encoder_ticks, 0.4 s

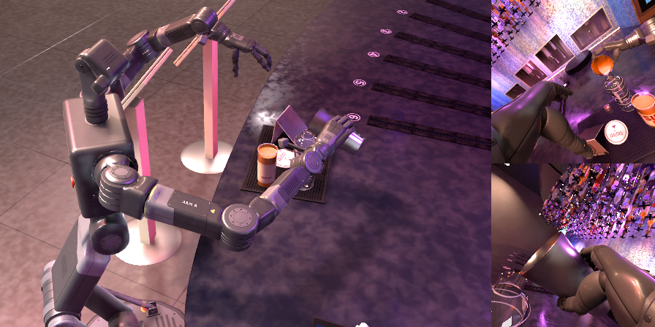R joints 78 37 -74 75 -146 2 -126, 705 -98 1233, 63 57 -53, 52 20 83, 65, tips 17 7 124, 21 88 125, 3 87 125, -13 86 122, -28 84 109. L joints 100 55 -65 102 87 -65 17, 517 188 1331, 30 -20 -93, -77 52 -36, 96, tips 15 12 123, 21 -106 124, 4 -106 125, -13 -107 122, -28 -104 102. Torso joints 393. Camera -56 -1394 2239, 27 75 -61, 95 -31 3
2938,2467,1202,2900,392,2069,612,65,17,7,124,21,88,125,3,87,125,-13,86,122,-28,84,109,3182,2678,1312,3205,3041,1309,2236,96,15,12,123,21,-106,124,4,-106,125,-13,-107,122,-28,-104,102,393

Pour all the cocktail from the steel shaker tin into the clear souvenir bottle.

2940,2469,1202,2903,390,2069,611,50,19,53,113,21,61,122,4,72,123,-12,81,121,-28,81,109,3182,2679,1313,3206,3041,1309,2237,96,15,12,123,21,-106,124,4,-106,125,-13,-107,122,-28,-104,102,393
